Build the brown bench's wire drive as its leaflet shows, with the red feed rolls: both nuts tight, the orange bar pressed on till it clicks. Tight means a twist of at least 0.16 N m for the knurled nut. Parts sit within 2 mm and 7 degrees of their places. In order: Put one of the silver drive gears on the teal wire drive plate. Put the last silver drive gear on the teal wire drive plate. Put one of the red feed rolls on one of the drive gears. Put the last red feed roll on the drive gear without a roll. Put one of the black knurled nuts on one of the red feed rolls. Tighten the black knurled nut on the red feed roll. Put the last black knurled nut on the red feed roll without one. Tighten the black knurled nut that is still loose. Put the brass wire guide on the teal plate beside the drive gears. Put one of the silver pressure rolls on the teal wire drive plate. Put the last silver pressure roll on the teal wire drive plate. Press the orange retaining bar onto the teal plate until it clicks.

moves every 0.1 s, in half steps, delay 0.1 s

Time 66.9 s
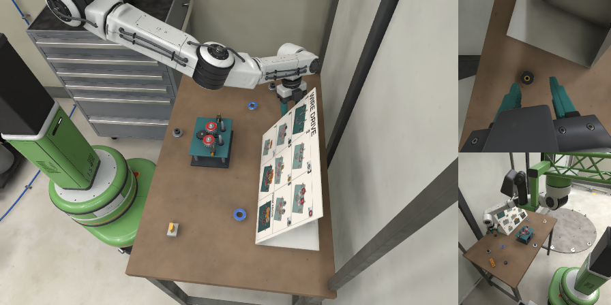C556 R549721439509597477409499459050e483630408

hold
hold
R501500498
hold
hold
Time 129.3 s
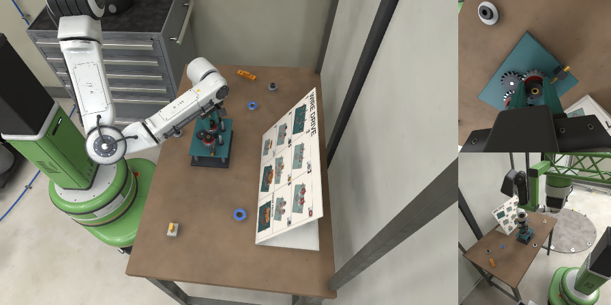C556 R472708422500600501571500571028e412656365

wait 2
R500500500500498500515
R500500500500498500509
hold
R500500500500500500500
R500500500500494500500
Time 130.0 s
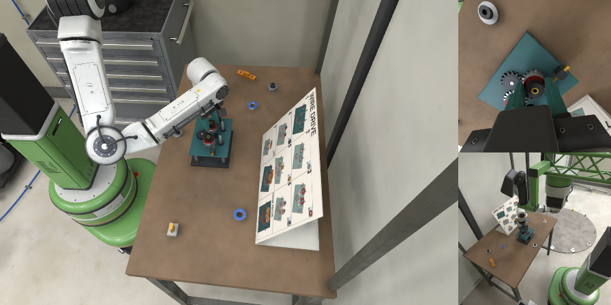C556 R473708422500600501570500571040e412656365

R500500500500456500500
R502500501500410500500e540446464
R502498501500384500500
R500498500500378500500e548430465
R500498500500380500500
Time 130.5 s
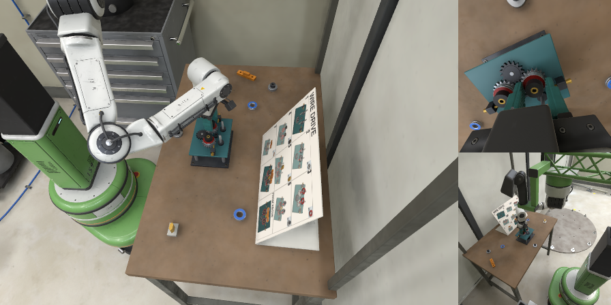C556 R473709422499600500522500597037e419647359

R500500500502380501500
R500500500502378501500e546434482
R498498499502380501500
R499498502502380501500
R500498500503380499500e545434496
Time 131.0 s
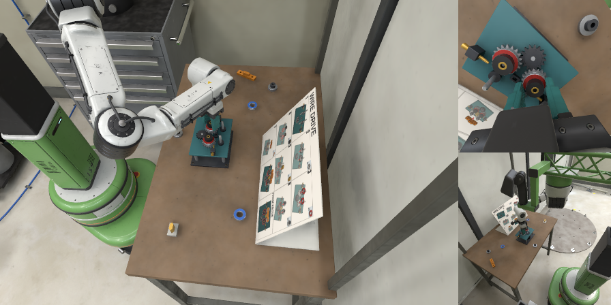C556 R473709422499600500422500562037e432628353

R500500500502380501500
R498500499500378500500e543444506
R500500500500378500500
R500498500502380501500
R500498500502380501500e542444514
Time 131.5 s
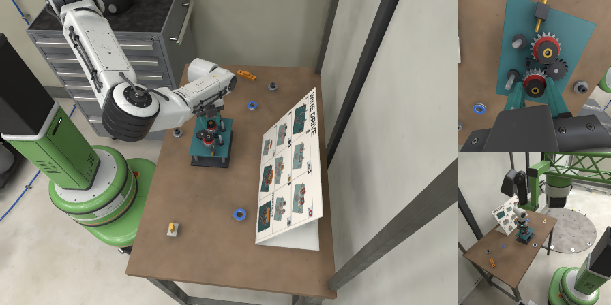C556 R473709422500600500410500457037e445612354

R500498500502378501500
R500498500500378500500
R500500500500380500500
R498500499502380501500e536456527
R500498500502380501500
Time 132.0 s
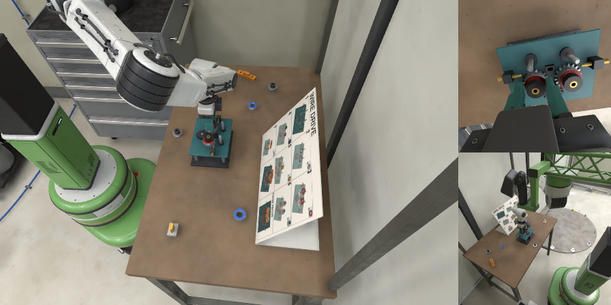C556 R473709422500600500500500400037e457597361

R500498500500380500500
R500500500500384500483
R500500500500424500500
R500500500500470500500
hold
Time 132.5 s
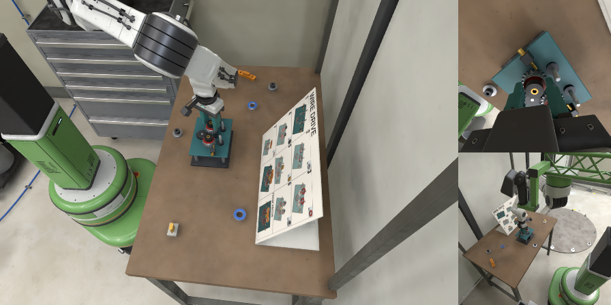C556 R473709422500600500583500445037e467586369

hold
R498498499
hold
hold
R500498500500506500500
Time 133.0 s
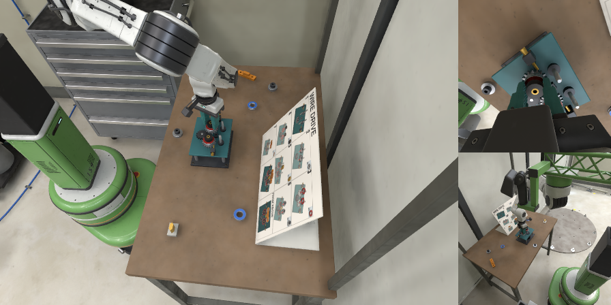C556 R473709422500600500585500447029e467586370

R500498500500546500500
R500498500500592500500e463540462
R500498500500614500500
R498498499500620500500e434574448
R498498499499622502500
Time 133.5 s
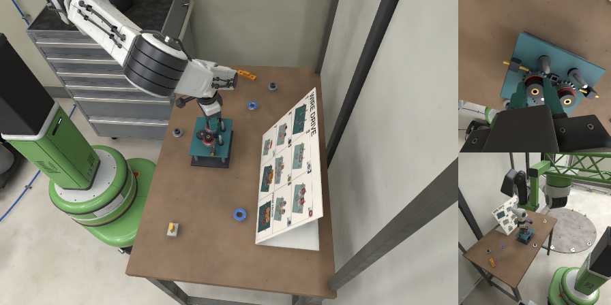C556 R473709422500600500534500406029e461593363

R497498501499622502500e448564469
R499498502500620500500
R499498502500620500500
R499498502500622500500e454560486
R499498502500622500500
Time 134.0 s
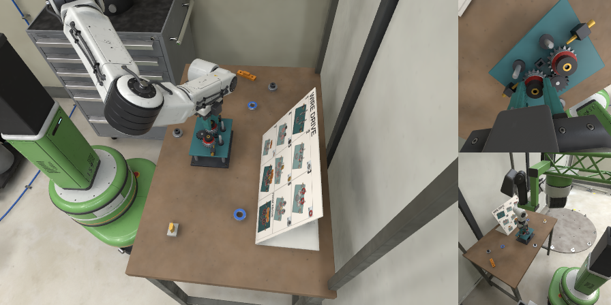C556 R473709422500600500430500429029e446609355

R499498502500620500500
R499498504500620500500e453564499
R500498504500622500500
R500498504500622500500e454568508
R501498503500616500500
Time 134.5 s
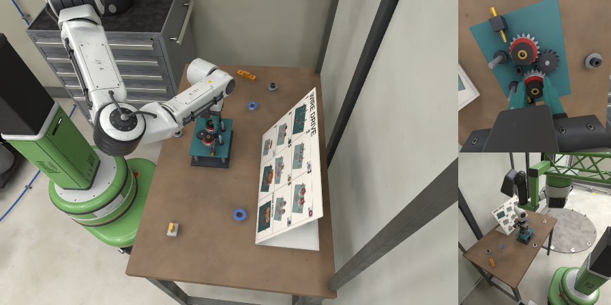C556 R472709421500600500405500533029e433626353

R501498503500612500500e465550512
R503500503500614500500
R503498503500618500500
R503498503500620500500e454570529
R504500501501620498500
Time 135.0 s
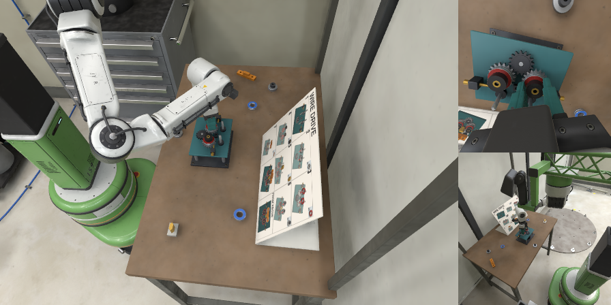C556 R472709422499600500484500599029e423641357

R504500501499622497500e453574542
R504500501498620499500
R504498501498586499500
R502498501498538499500
hold
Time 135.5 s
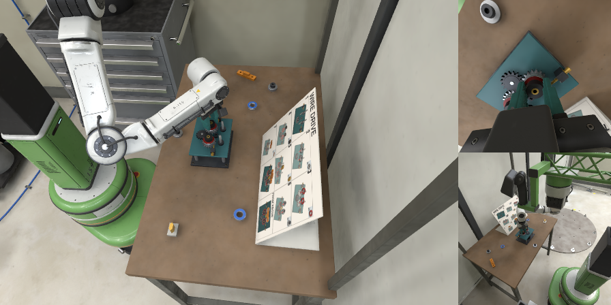C556 R472709422499600500570500571029e411658367

R503498499
R503498499498498499515
R503498499498498499508
hold
hold
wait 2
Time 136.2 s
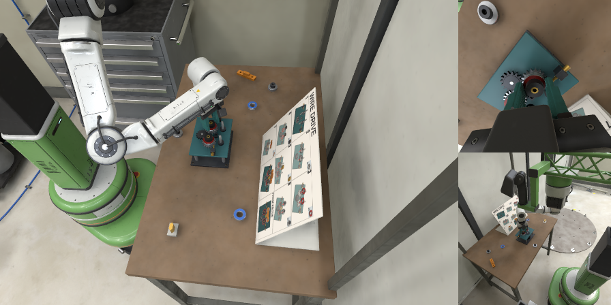C556 R473709422499600500571500571037e411658367

R499500502500498500500
R499500502500464500500e509484488
R500500500500416500500
R501500498502388501500e541434456
R500500500502380501500
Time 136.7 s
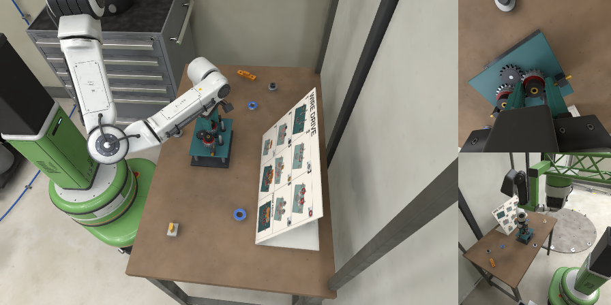C556 R473709422499600499537501593037e414654364

R499498502503380499500e546430465
R500498500503378499500
R500500500500378500500e546432475
R500500500500380500500
R500498500502380501500e546434488
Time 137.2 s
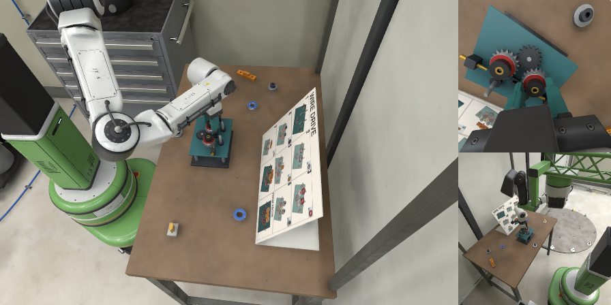C556 R473709422500600500432500574037e427635355

R499498497502380501500
R500500500502380501500e545438496
R499500502502380501500
R500498500500378500500e546442508
R500498500500378500500
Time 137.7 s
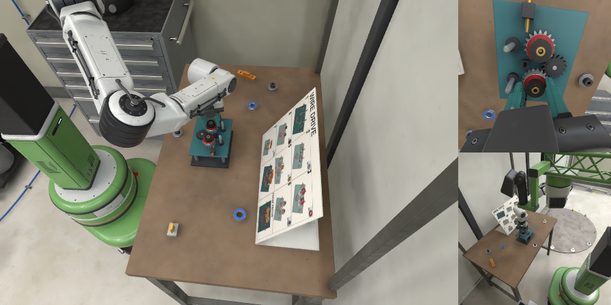C556 R473709422499600500404499472037e440618353

R500500500502380501500
R500500500502380501500e544446520
R500498500500378500500
R500498500500378500500
R500498500502380501500e539450526
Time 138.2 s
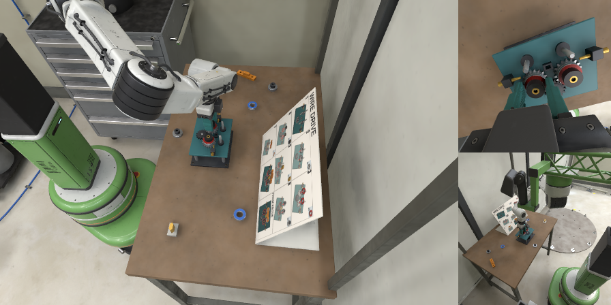C556 R473709422500600500485500401037e453602358

R498498499502380501500
R498500499500380500500
R499500502500380500483e538458534
R499498502500414500500
R500498500500462500500
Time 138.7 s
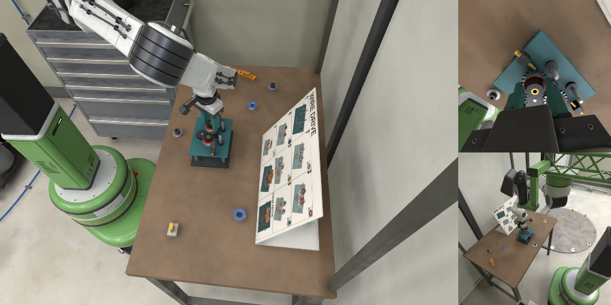C556 R473709422500600500580500440037e464590366

hold
hold
hold
R500500500500502500500
R500500500500536500500
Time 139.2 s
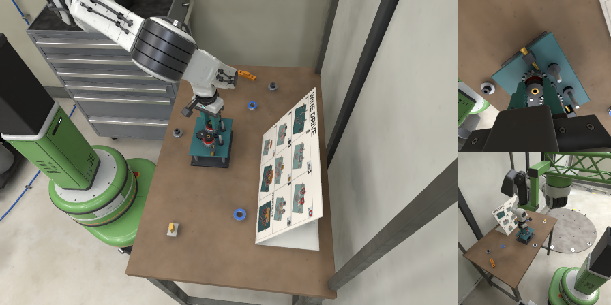C556 R473709422500600500585500447029e465588368

R500500500500584500500
R500500500500614500500
R500500500500622500500
R500500500500620500500e454552464
R500500500500620500500
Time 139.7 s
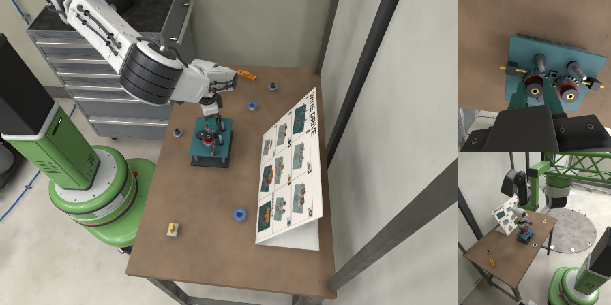C556 R473709422500600500516500401029e458595361

R499500502500622500500
R499500502499622502500
R499500502499620502500e454562482
R499500502500620500500
R499500502500622500500
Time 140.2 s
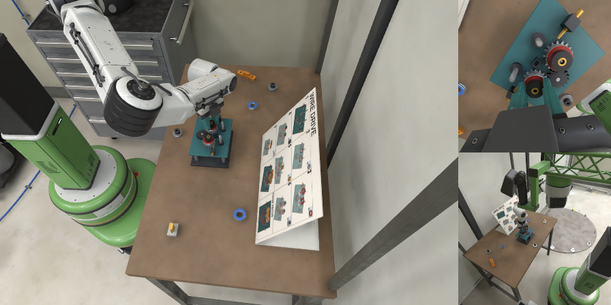C556 R473709422500600500418500442029e446610354

R499500502500622500500
R501500503500622500500e453564499
R501500503500620500500
R501500503500620500500e450570508
R501500503500622500500
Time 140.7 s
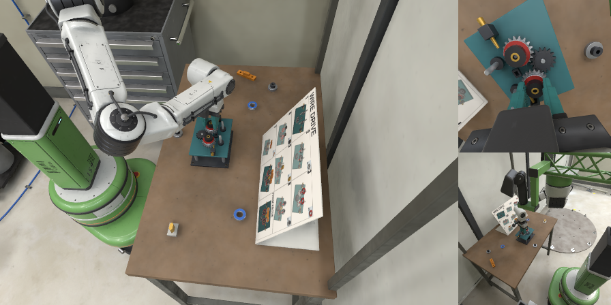C556 R472709422499600500412499548029e433626353

R501500503500622500500
R503500503500620500500e452572524
R503500503498620499500
R504500501499622497500e451574537
R504500501499622497500
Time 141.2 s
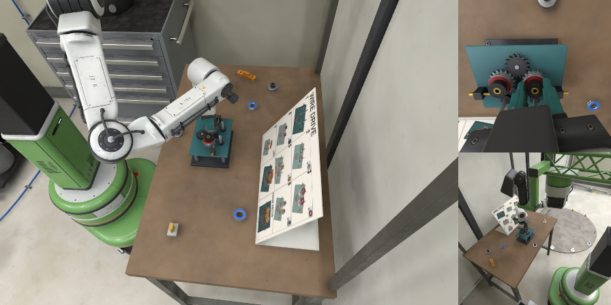C556 R472709422499600500506500600028e420645358

R502500501498620499500e455572549
R502500501498584499500
R502500501500538500500
hold
hold
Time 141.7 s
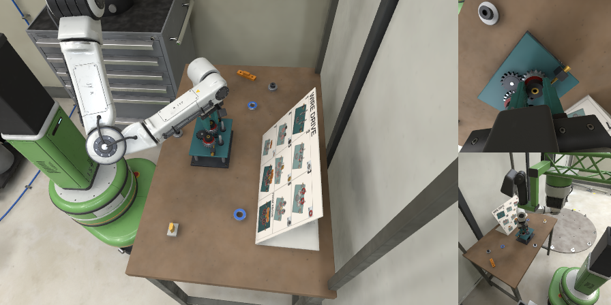C556 R472709422499600500571500570028e411659367

R502500501498498499514
R502500501498498499509
hold
R502500501500498500500
R500500500500484500500
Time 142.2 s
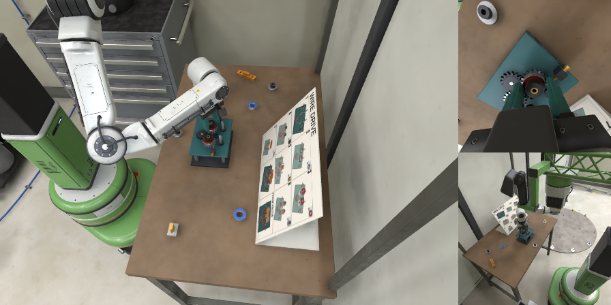C556 R473709422499600500571501571042e411659367

R500500500500440500500
R500500500500398500500e536442458
R498500499502380501500
R499500502502380501500e546430460
R500498500502380501500
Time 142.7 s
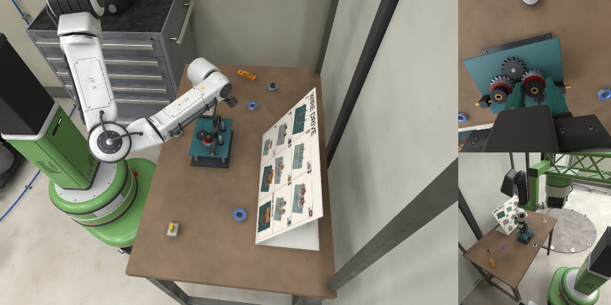C556 R473709422499600500504500600037e418648360

R500498500502380501500e546432475
R498498499502380501500
R499500502503378499500e546434486
R500500500501378498500
R500498500500380500500e546440497
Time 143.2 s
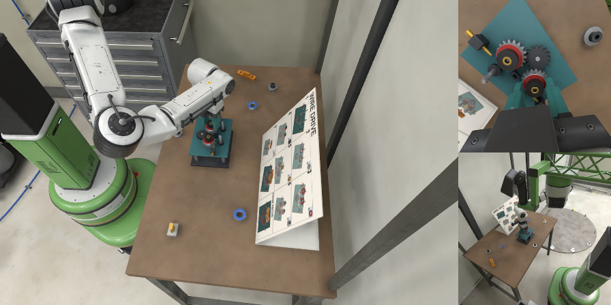C556 R473709422500600500412500547037e431629354

R500498500502380501500
R500500500502380501500
R500500500500380500500e546440508
R500498500500378500500
R498498499502378501500
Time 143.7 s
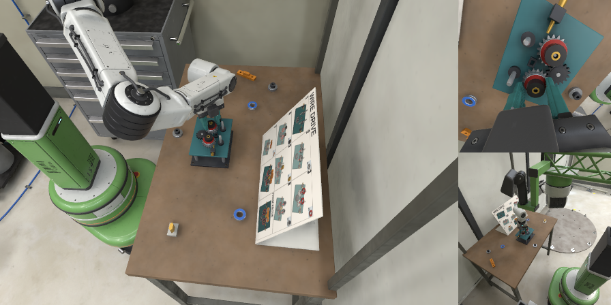C556 R473709422500600500419500441037e444613354

R500498500502380501500e540448518
R500500500500380500500
R500500500500378500500
R500498500500378500500e544450530
R500498500500380500500
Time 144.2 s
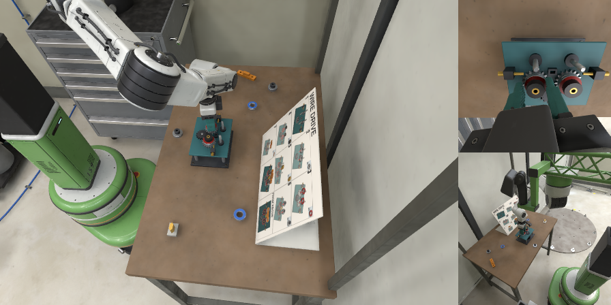C556 R473709422500600500518500402037e456598360

R498500499500380500500
R500500500500394500483e535464536
R500498500499438502500
hold
hold
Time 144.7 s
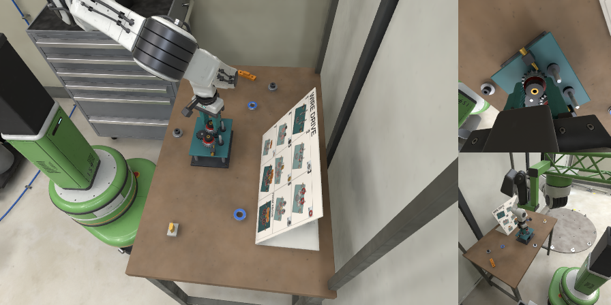C556 R473709422499600500585500447037e466588368

hold
hold
R500500500
hold
R500500500500514500500
R500500500500560500500
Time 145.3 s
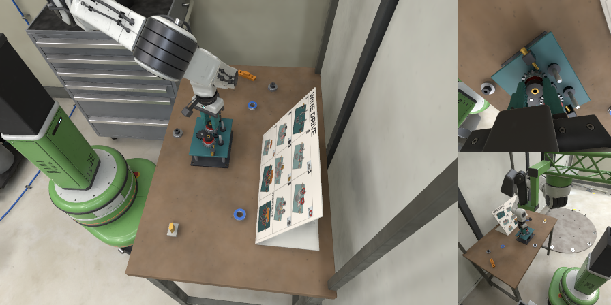C556 R473709422499600500585500447029e466588368

R500500500500602500500
R500500500500618500500e436570444
R500500500500620500500e429580446
R500500500500622500500
R499500502500622500500e452556475
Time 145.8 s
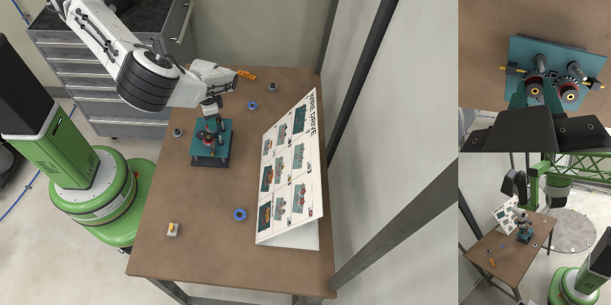C556 R473709422499600500516500401029e454600359

R499500502498620499500
R499500502498620499500e453562483
R499500502500620500500
R499500502500622500500
R499500502500622500500e453564499
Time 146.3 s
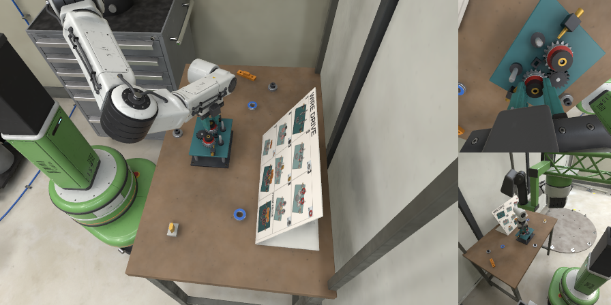C556 R473709422499600500418500442029e441616353

R501500503500620500500
R501500503500620500500e452568507
R501500503500620500500
R501500503500616500500e465552512
R501500503500612500500
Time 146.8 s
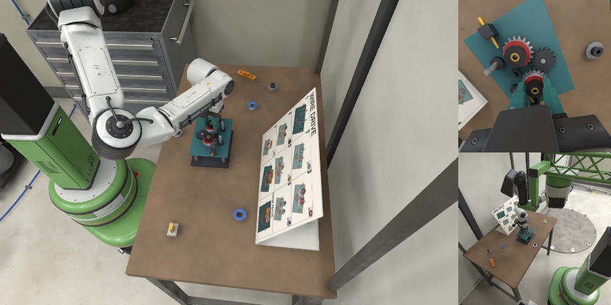C556 R472709422500600500412500548029e428632354

R501500503500614500500
R501500503500618500500e454570529
R503500503500622500500
R504500501500622500500e453574544
R502500501498620499500
